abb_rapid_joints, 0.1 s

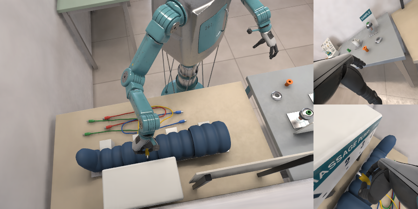R joints -7 45 36 97 25 -104 105, 297 -638 995, 37 14 -92, -54 -77 -34, 5, tips 18 33 106, 19 60 108, 6 45 63. L joints -13 41 -13 132 12 -70 37, 340 271 932, 0 0 -100, -100 0 0, 96, tips 15 12 123, 21 -106 124, 4 -106 125. Torso joints 430. Base. Camera 523 -715 1928, -36 26 -90, 70 71 -7
T_ROB_R: MoveAbsJ [-6.9,44.7,35.9,97.1,24.7,-104.1,104.7], vmax, fine, tool0;
T_ROB_R: g_MoveTo 4.6;
T_ROB_R: Set_thumb [17.9,32.6,106.2];
T_ROB_R: Set_index [18.9,59.6,107.9];
T_ROB_R: Set_middle [6.2,44.8,62.8];
T_ROB_L: MoveAbsJ [-13.3,41.3,-13.3,132.4,12.3,-70.2,37.5], vmax, fine, tool0;
T_ROB_L: g_MoveTo 96.0;
T_ROB_L: Set_thumb [15.2,12.0,123.1];
T_ROB_L: Set_index [21.2,-105.6,124.3];
T_ROB_L: Set_middle [4.1,-106.2,125.3];
Set_torso [430.3];
Set_base [0.0,0.0,0.0];

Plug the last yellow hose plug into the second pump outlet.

T_ROB_R: MoveAbsJ [-6.0,45.7,35.0,95.6,25.5,-104.1,103.2], vmax, fine, tool0;
T_ROB_R: g_MoveTo 0.0;
T_ROB_R: Set_thumb [17.9,37.9,103.7];
T_ROB_R: Set_index [19.6,51.5,103.8];
T_ROB_R: Set_middle [6.2,44.8,62.7];
Set_base [-0.1,0.0,0.0];
